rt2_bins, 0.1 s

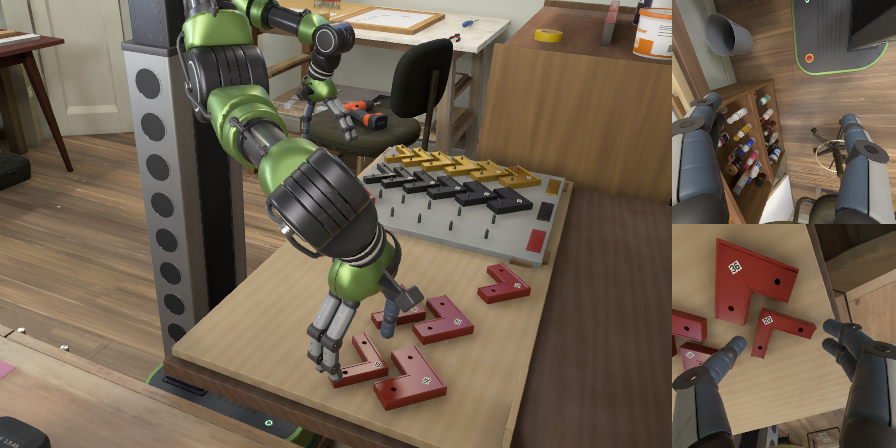R 523 -527 949, 0 1 -100, -37 -93 -1, 85, tips 0 -51 145, 12 50 147, -12 51 147. L 136 201 917, 26 -10 -96, -94 22 -27, 126, tips 0 75 145, 12 -74 147, -12 -74 147. Base. Camera 713 -1052 1420, -35 81 -48, 91 41 3

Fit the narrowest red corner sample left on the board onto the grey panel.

0 128 128 128 127 129 128 83 128 128 128 128 128 128 128 128 128 128 128 128 128 128 128 0 128 128 128 128 128 128 128 128 128 128 128 128
